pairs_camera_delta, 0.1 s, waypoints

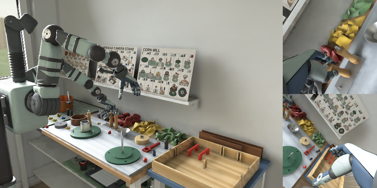R -62 7 1117, 1 97 25, 68 -19 71, 81, tips 13 -10 103, 18 89 104, 3 89 105, -11 90 102. L -209 142 1660, 1 97 25, -85 15 -51, 14, tips 13 -26 104, 21 -51 105, 5 -53 104, -8 -34 52. Base. Camera 657, -1 -97 -25

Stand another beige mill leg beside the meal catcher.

R: position x=+0 y=+0 z=+1 rotation rx=+0.0 ry=+0.0 rz=-0.1 | L: position x=+0 y=-2 z=+0 rotation rx=-0.3 ry=-0.5 rz=-0.4 grip=-13 thumb thumb_x=+3 thumb_y=-22 thumb_z=-9 index index_x=-3 index_y=+13 index_z=-5 middle middle_x=+0 middle_y=+12 middle_z=-5 ring ring_x=+0 ring_y=+0 ring_z=-2 | base forward=+1 left=+0 turn_left=+0.0
